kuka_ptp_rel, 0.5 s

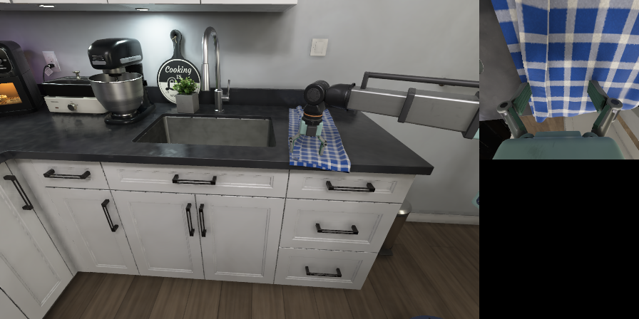R joints -58 90 118 118 -2 -89 66, 423 593 916, 3 0 -100, -14 -99 -1, 96. Torso joints 656. Base. Camera -341 804 1314, 87 5 -50, 6 -100 1

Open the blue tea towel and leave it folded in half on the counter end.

PTP_REL {A1 -1.61, A2 2.58, A3 2.1, A4 2.1, A5 -0.07, A6 -2.82, A7 1.52}
GRIP(66.0)
